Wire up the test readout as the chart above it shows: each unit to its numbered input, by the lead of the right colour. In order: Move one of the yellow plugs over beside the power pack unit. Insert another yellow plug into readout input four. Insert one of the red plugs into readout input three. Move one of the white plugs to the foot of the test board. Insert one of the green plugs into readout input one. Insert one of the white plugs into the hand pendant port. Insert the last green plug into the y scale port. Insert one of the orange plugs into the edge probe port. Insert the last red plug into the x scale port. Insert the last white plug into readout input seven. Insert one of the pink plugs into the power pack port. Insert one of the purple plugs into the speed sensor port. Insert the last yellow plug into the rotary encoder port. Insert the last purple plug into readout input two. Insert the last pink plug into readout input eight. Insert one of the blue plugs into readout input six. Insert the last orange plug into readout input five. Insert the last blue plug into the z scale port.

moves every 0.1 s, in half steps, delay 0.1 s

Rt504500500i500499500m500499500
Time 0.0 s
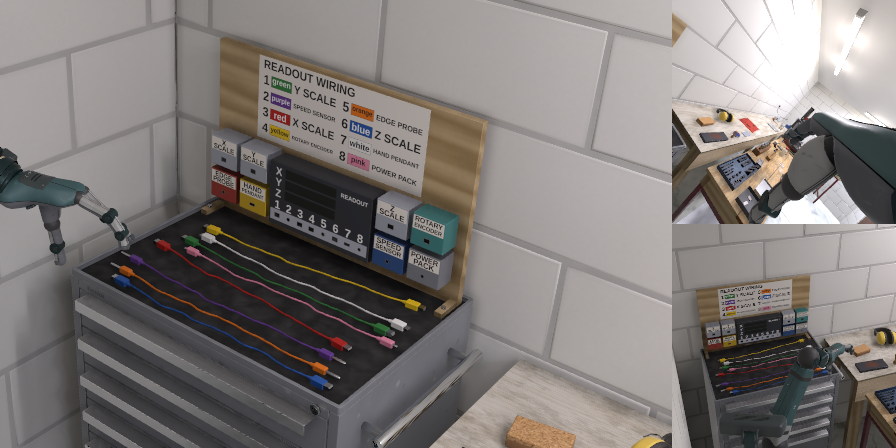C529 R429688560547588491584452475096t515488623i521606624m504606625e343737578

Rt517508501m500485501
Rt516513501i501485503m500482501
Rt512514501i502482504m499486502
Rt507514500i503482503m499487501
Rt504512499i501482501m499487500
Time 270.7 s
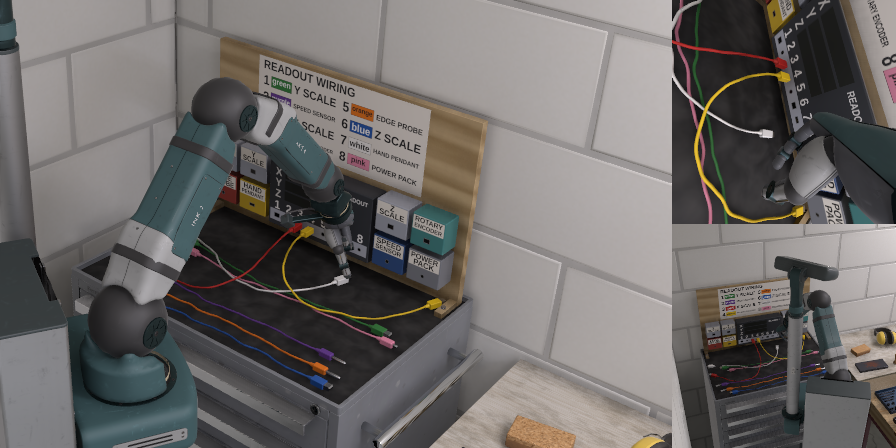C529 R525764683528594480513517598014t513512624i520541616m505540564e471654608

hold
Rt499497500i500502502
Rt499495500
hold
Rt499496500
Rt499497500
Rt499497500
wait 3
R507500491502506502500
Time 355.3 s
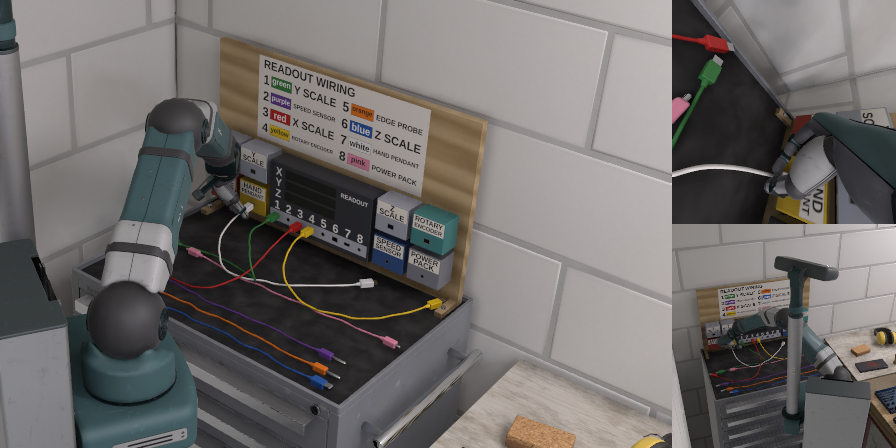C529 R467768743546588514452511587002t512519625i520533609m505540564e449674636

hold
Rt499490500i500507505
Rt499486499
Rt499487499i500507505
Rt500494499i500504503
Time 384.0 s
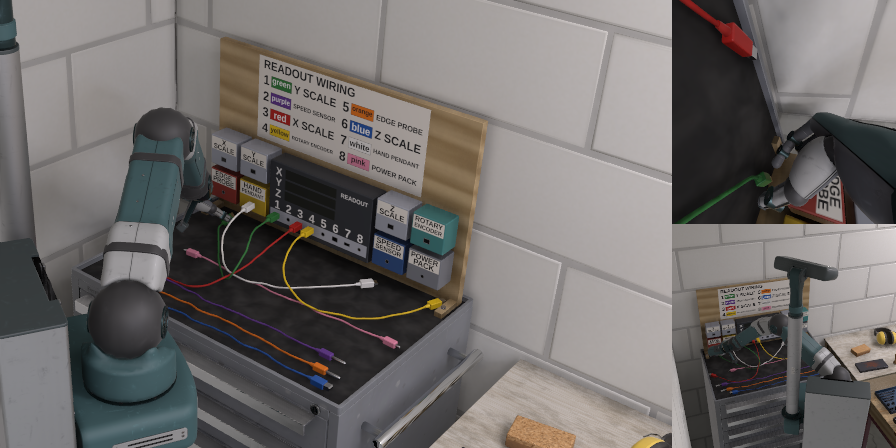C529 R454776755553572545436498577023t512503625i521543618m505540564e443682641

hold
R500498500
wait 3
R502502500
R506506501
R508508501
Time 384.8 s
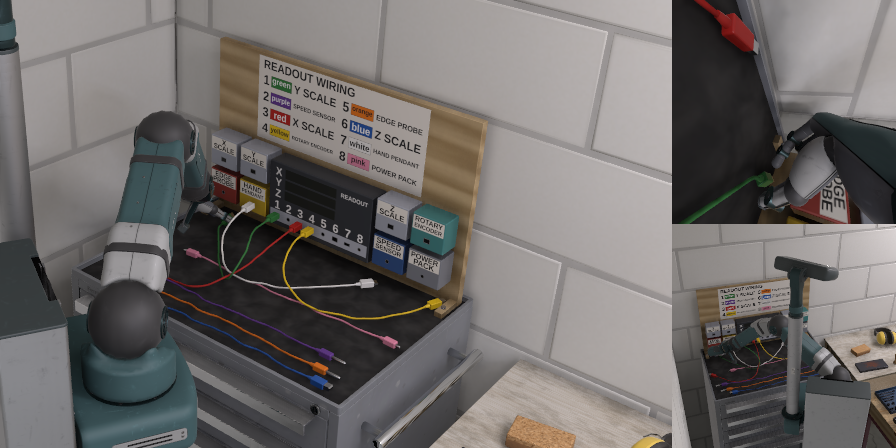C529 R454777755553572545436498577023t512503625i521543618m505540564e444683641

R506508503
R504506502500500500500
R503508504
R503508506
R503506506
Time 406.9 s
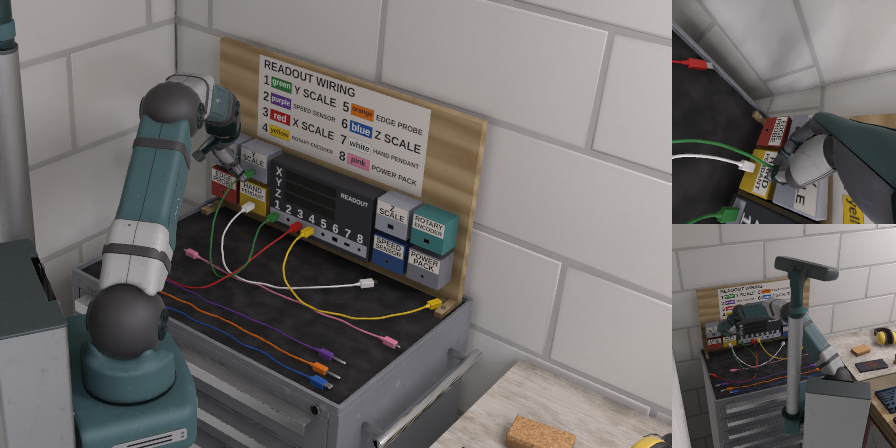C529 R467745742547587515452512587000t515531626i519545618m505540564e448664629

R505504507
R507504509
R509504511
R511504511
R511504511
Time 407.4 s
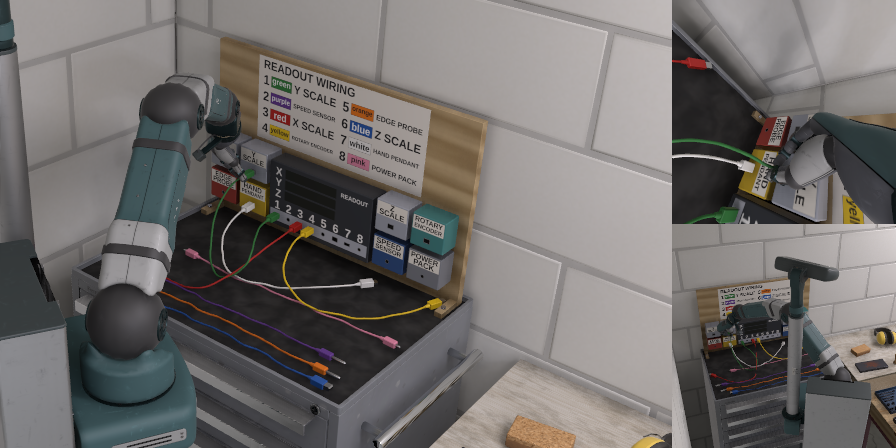C529 R468745742547587514452512587000t517531626i519544617m505540564e449665629

R510504513
R512506514
R514506514t497508497
R514508516t497511496i500494497
R512508514500500500500t496515495
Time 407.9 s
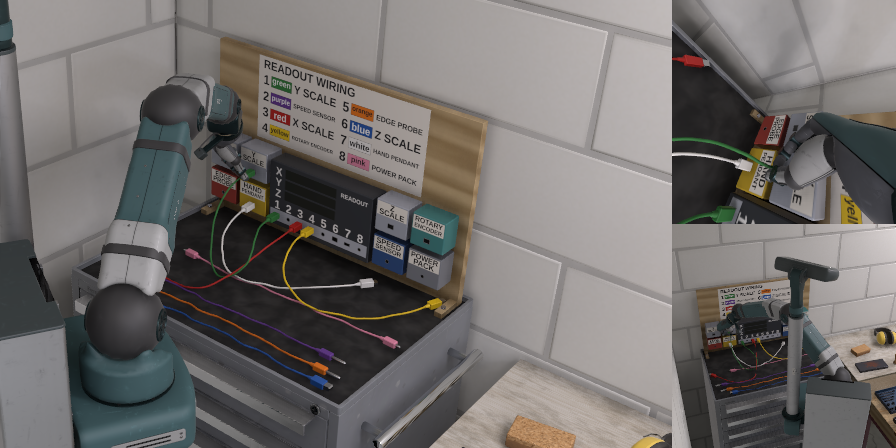C529 R469745744547587514452512587000t515529625i520537613m505540564e449667630

Rt498522493i500498499
R501506506t499522493
Rt501519495
R501506506t501512498
Rt501510498
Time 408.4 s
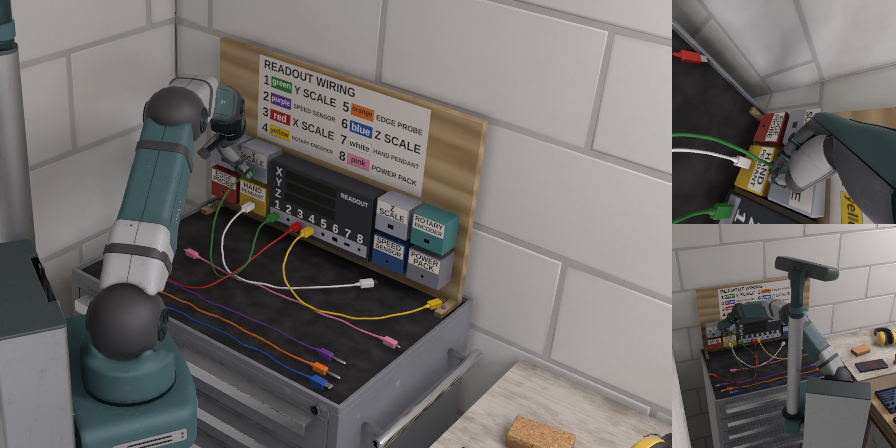C529 R470745744547587514452512587000t514529626i520536613m505540564e450667631

Rt500508499
R498506502t500507498
R496506500
R494506497t501509498
R493504495t502515497
R491504493t504518496
R491504493t505518496
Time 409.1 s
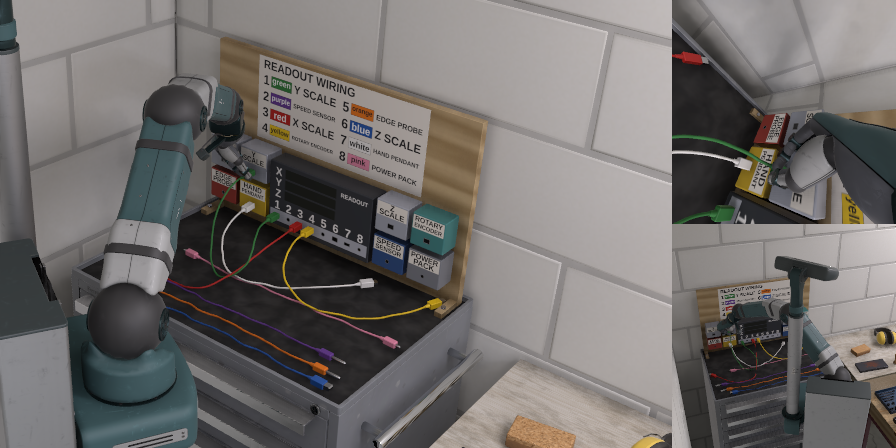C529 R469746743547587514452512587000t512530625i520537613m505540564e449666630

R492504497500500500500t507519495
Rt508519495
Rt509520494i500498499
Rt509521493
Rt504504498i500505504
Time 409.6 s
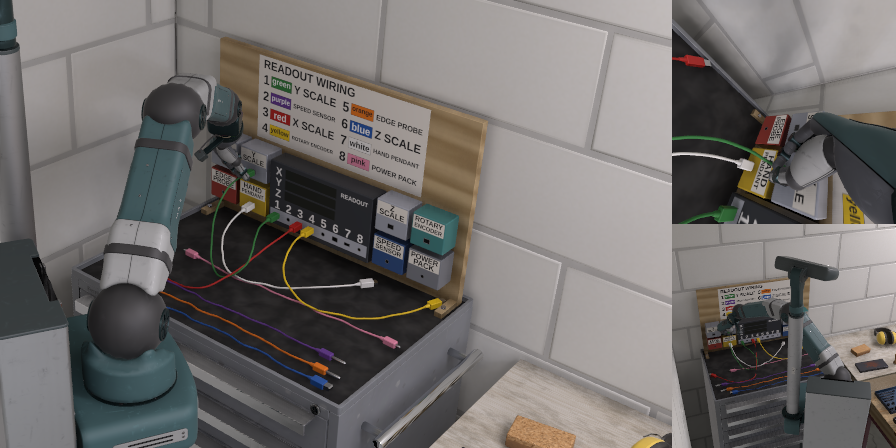C529 R468746743547587514452512587000t513532625i520539614m505540564e449665629

Rt500489500
Rt500487500
Rt499483500i501509505
Rt498484499i502511506
R502504500t497486498
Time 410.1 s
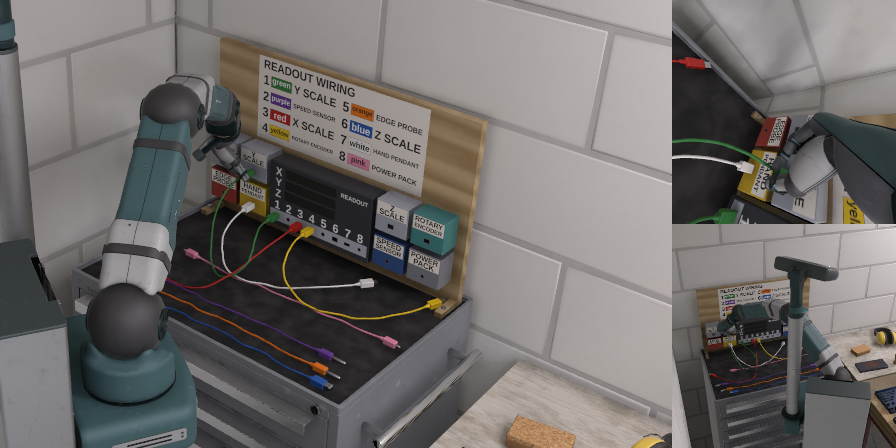C529 R467745742547587514452512587011t512514625i520541616m505540564e448665629

Rt497492499i502510506
Rt499500499i500501500
Rt500504500i499495497
R500498498t501506500i499494497
hold
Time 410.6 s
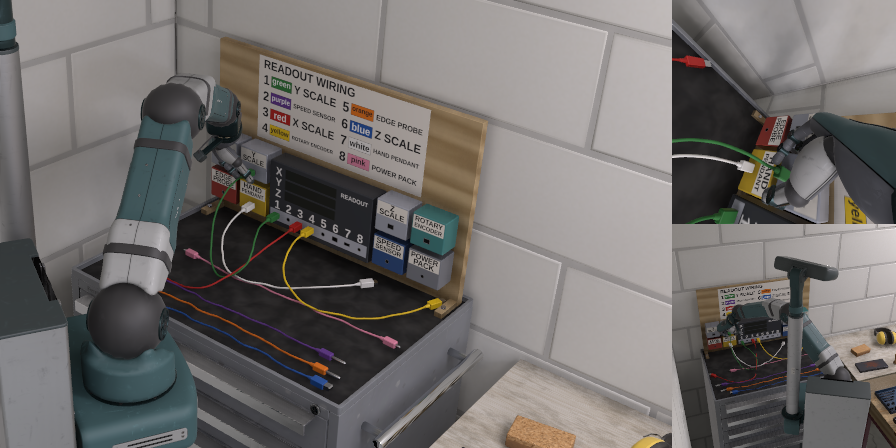C529 R468746743547587514452512587019t511510624i521547619m505540564e449665629

hold
Ri499497498
Ri499496497
R502502500i499496497
R504504502
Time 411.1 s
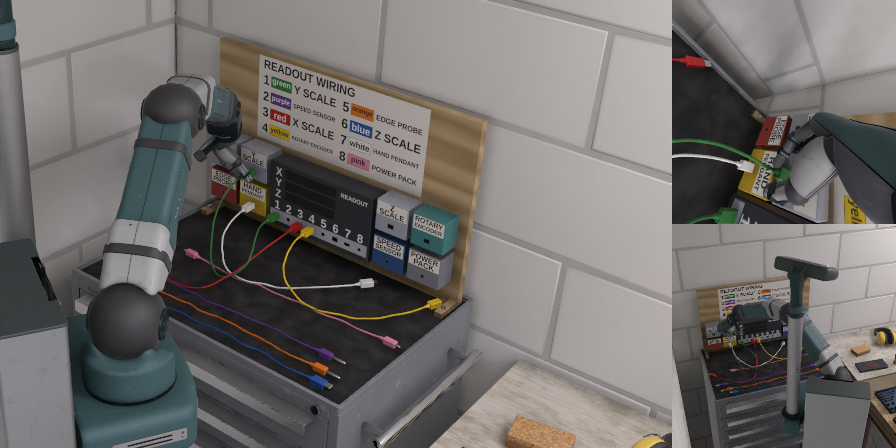C529 R468746743547587514452512587013t511513624i520541616m505540564e449666629

Ri500499500
Ri500502502
Ri500503503
Ri501506504
Rt502512501i501504503
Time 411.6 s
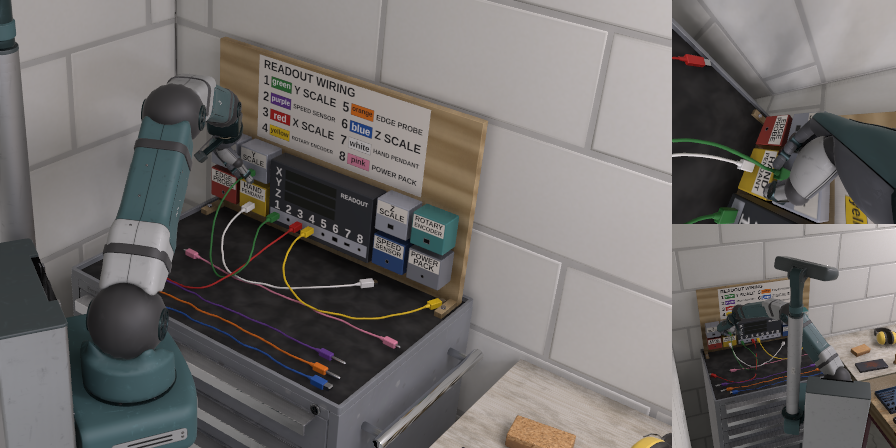C529 R468746743547587514452512587013t511513624i520543618m505540564e449666630

Rt501510501i501501499
Rt501510501i501501499
Rt501512500
R500500500t502513499i500498498
Rt502514499i499497498
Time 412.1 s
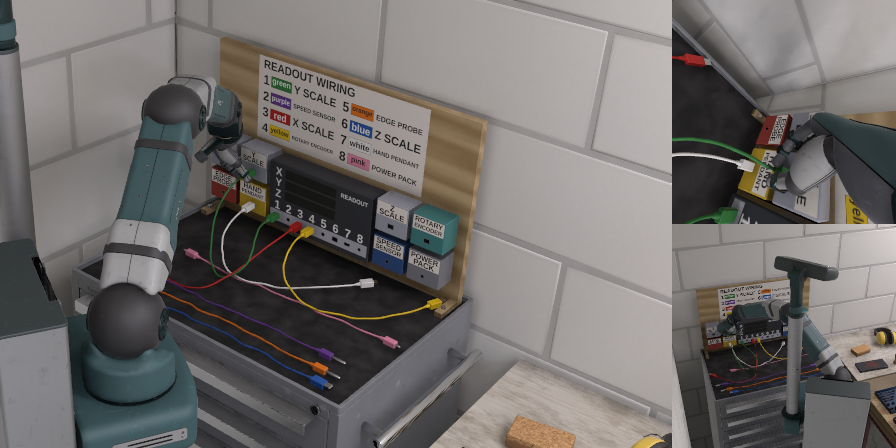C529 R468746743547587514452512587001t513527625i521545618m505540564e449666630

Rt502515498i499493496
Rt503517497i499491495
Rt505521494i500491494
Rt506523493i501491494
hold
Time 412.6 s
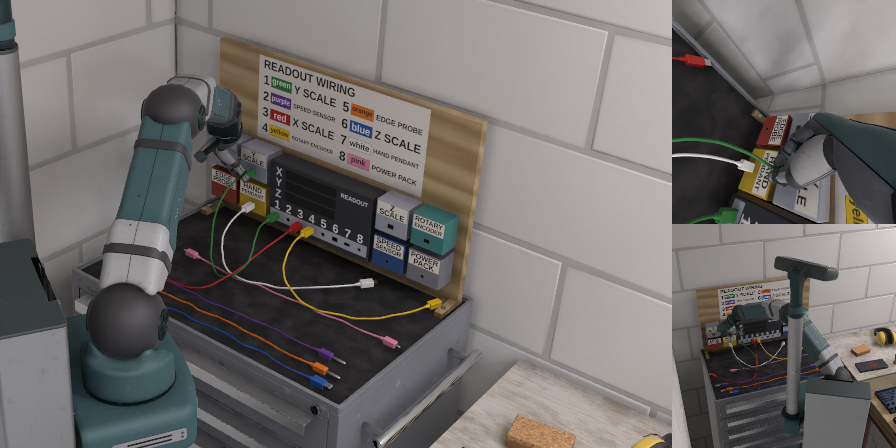C529 R468747743547587514452512587000t514532626i520544617m505540564e449666630

Rt505523492
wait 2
R501500504
R503498504
R503498504
R505498505
R505498507
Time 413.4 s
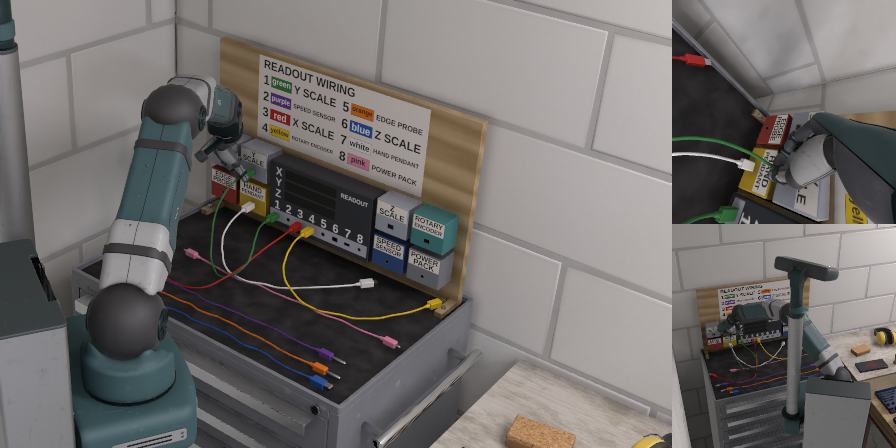C529 R469746743547587514452512587000t515532625i520544617m505540564e449666630

R507498509t501505498i500496498
R507500511t502507497
R509500511t502510497i500496499
Rt503515496
R509498509t503518495
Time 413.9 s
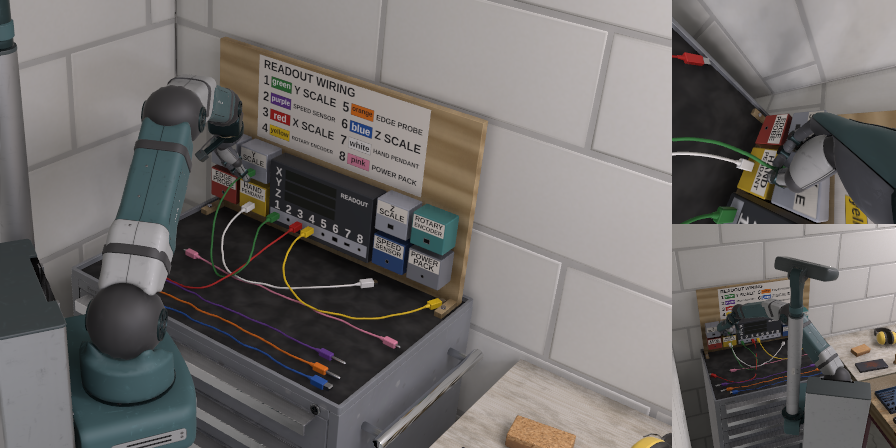C529 R469746743547587514452512587000t515529625i520542616m505540564e449667630

Rt503517496
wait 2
R507500507
R503500504
R501500504
R500500502
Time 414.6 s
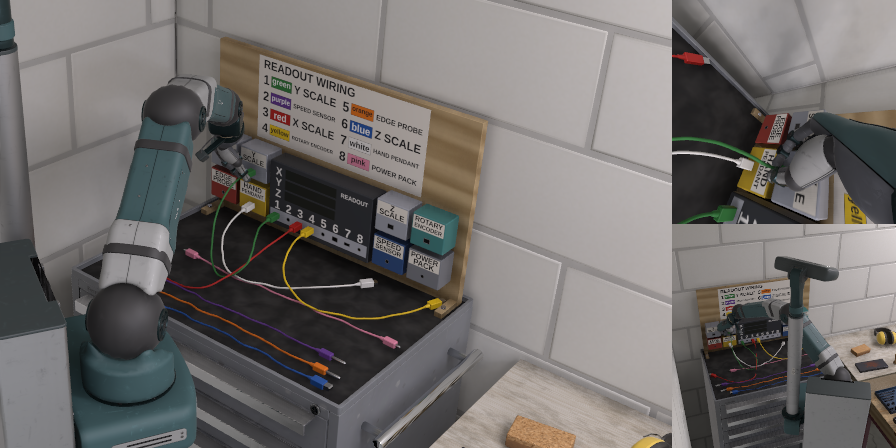C529 R469746743547587514452512587000t515530625i521542617m505540564e449666630

R500500500
R498502498
R497500496t501508498
R497500496t502512497i499497499
Rt504514497
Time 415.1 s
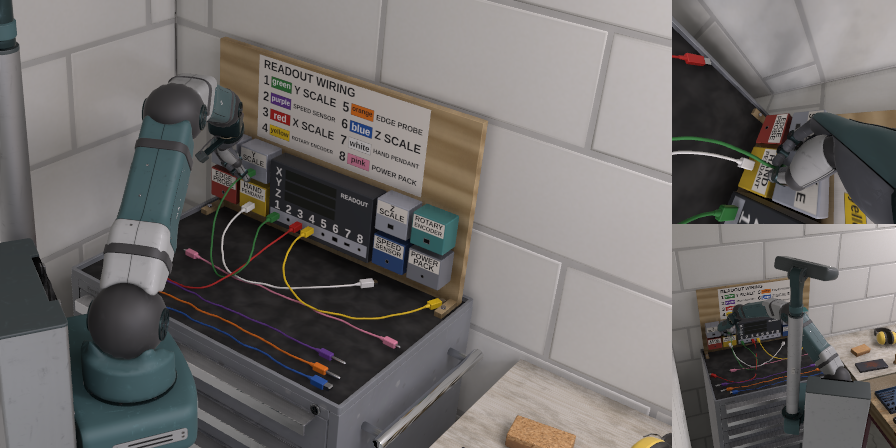C529 R469746743547587514452512587000t514531625i521544618m505540564e449665629

Rt505517496i500497499
Rt506517496i500497499
Rt506519495i500497499
Rt500493499i499496498
Rt499490500i499493496
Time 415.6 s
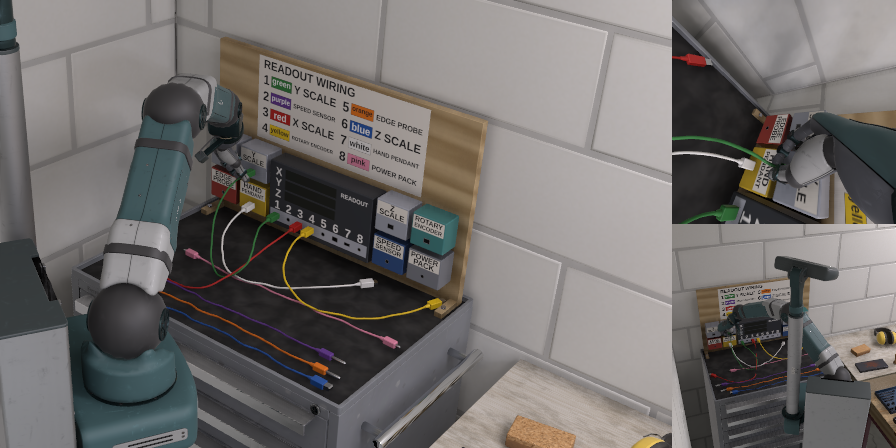C529 R468746742547587514452512587000t514530625i521545619m505540564e449665629

Rt499485501i499491495
R498498498t500480500i499491495
Rt499481499i500495497
Rt498486498i500499499
Rt497491498i500504502
